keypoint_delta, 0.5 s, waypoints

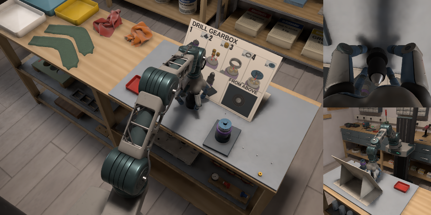R 77 1011 797, 0 100 0, -29 0 96, 79, tips 0 -49 158, 49 0 157, 0 49 157, -49 0 157. Camera 1063, -5 80 60, 100 6 0

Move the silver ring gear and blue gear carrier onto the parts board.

R507406489485499499514500496t500501500i499500500m500500500r500500500
